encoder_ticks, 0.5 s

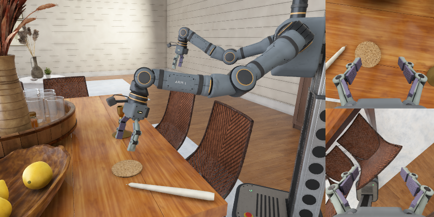R joints 63 0 57 0 -108 0, 697 -216 218, 23 0 -97, 0 -100 0, 106. L joints 42 43 49 21 -80 28, 570 644 71, 20 29 -94, 81 -58 0, 96. Torso joints 656. Camera 178 1232 409, 38 -88 -30, -92 -39 0
2770,2048,2702,2048,823,2048,106,2528,2533,2603,2285,1137,2363,96,656

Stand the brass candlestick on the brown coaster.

2770,2048,2702,2048,823,2048,106,2603,2443,2717,2227,996,2297,81,656
